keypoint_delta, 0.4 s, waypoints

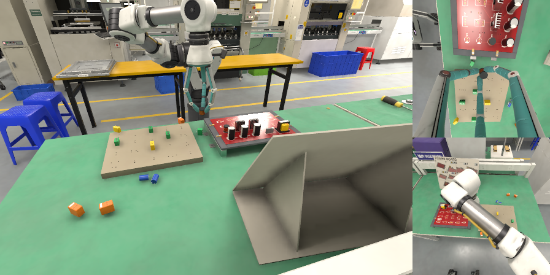R -14 293 671, 4 100 -5, -18 -4 -98, 15, tips 0 -13 200, 14 6 203, -13 3 202. Base. Camera 398, 0 53 85, 100 0 0

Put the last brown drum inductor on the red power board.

R665504523494500479520499510t500500500i487497496m512499497
